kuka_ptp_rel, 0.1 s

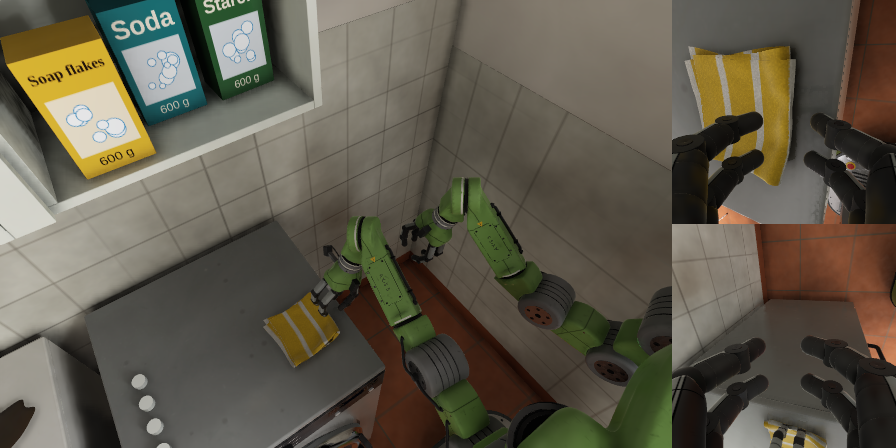R joints -16 10 79 45 122 152 -44, 581 -30 111, 28 17 -94, -96 2 -28, 28, tips 18 -22 147, 18 22 147, -18 22 147, -18 -22 147. L joints -7 18 78 16 34 -147 146, 596 236 51, 2 39 -92, -1 -92 -40, 38, tips 19 29 147, 18 -25 146, -18 -25 147, -18 26 146. Torso joints 566. Camera 158 479 1000, 53 -33 -78, -55 -83 -3

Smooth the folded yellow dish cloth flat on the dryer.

R: GRIP(28.6)
L: PTP_REL {A1 1.57, A2 1.03, A3 1.94, A4 -0.74, A5 2.32, A6 -0.26, A7 -0.92}
L: GRIP(74.6)
